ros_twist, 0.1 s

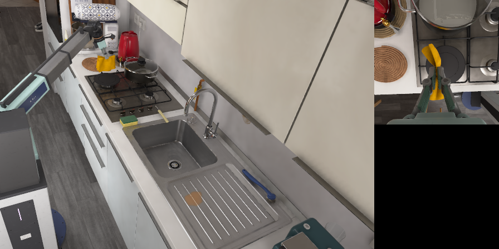R 599 -688 1085, 0 -33 -94, -100 0 0, 4. Base. Camera -1334 -67 2044, 65 -48 -59, -49 -86 15

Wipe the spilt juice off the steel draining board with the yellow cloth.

twist: {linear: {x: 0.000, y: 0.000, z: 0.000}, angular: {x: 0.00, y: 0.00, z: 0.00}}
gripper: {position: 0.005}
cmd_vel: {linear: {x: -0.258, y: -0.002}, angular: {z: 0.00}}
